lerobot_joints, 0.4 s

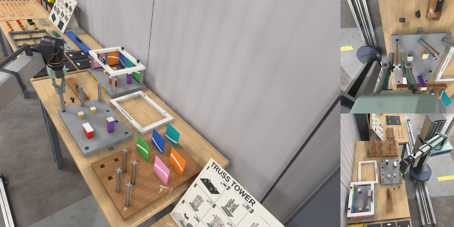R joints 62 99 123 119 0 -99 -51, 371 -615 135, 0 0 -100, -20 -98 0, 15. Torso joints 604. Base. Camera -575 -186 805, 44 -66 -61, -75 -64 15
{"j1.pos": 62.5, "j2.pos": 99.4, "j3.pos": 123.4, "j4.pos": 119.3, "j5.pos": 0.0, "j6.pos": -99.2, "j7.pos": -51.0, "grip.pos": 16, "t1.pos": 603.6, "forward.pos": 0.0, "left.pos": 0.0, "turn_left.pos": 0.0}

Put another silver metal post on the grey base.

{"j1.pos": 62.4, "j2.pos": 97.9, "j3.pos": 121.5, "j4.pos": 117.4, "j5.pos": 0.0, "j6.pos": -97.7, "j7.pos": -51.0, "grip.pos": 8, "t1.pos": 603.6, "forward.pos": 0.0, "left.pos": 0.0, "turn_left.pos": 0.0}
